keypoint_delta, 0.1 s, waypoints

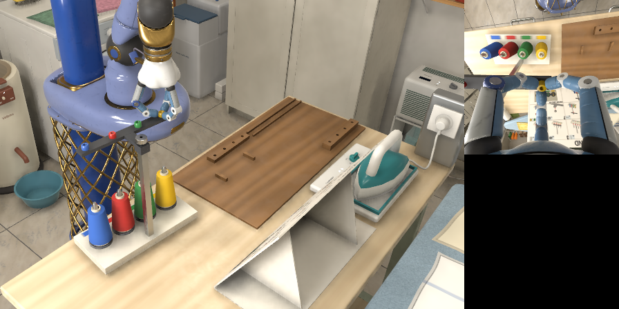R -140 621 986, 0 100 0, 97 0 26, 13, tips 0 -14 131, 12 8 132, -13 7 132. Base. Camera 916, 2 59 80, 100 -4 0

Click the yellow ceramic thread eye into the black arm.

R500500500486500496514500503t500493501i505503500m494504500 B500500500
